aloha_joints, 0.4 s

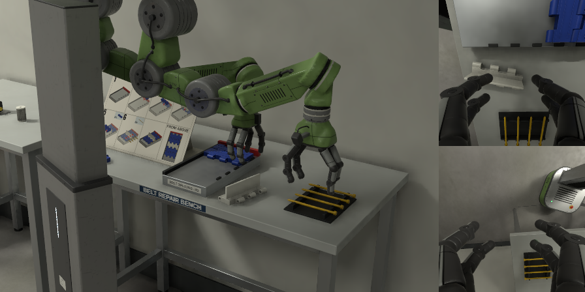R joints 70 -15 84 46 114 154 -62, 229 -585 233, -1 0 -100, -29 96 0, 87, tips 18 -59 147, 18 44 146, -18 38 146, -18 -37 147. L joints -50 -5 65 40 135 126 24, 380 -147 125, 0 0 -100, 95 31 0, 60, tips 18 38 147, 18 -38 147, -18 -45 147, -18 59 147. Torso joints 847. Base. Camera -700 -1493 795, 55 76 -35, 81 -59 1
[-0.869, -0.079, 1.140, 0.699, 2.365, 2.193, 0.413, 0.47, 0.018, 0.038, 0.147, 0.018, -0.038, 0.147, -0.018, -0.045, 0.147, -0.018, 0.059, 0.147, 1.217, -0.259, 1.472, 0.795, 1.998, 2.692, -1.082, 0.69, 0.018, -0.059, 0.147, 0.018, 0.044, 0.146, -0.018, 0.038, 0.146, -0.018, -0.037, 0.147, 0.847, 0.000, 0.000, 0.000]

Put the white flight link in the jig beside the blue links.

[-0.865, -0.086, 1.146, 0.705, 2.366, 2.194, 0.408, 0.47, 0.018, 0.038, 0.147, 0.018, -0.038, 0.147, -0.018, -0.044, 0.147, -0.018, 0.059, 0.147, 1.214, -0.271, 1.483, 0.801, 1.993, 2.696, -1.081, 0.69, 0.018, -0.059, 0.147, 0.018, 0.044, 0.146, -0.018, 0.038, 0.146, -0.018, -0.037, 0.147, 0.847, 0.000, -0.001, -0.001]
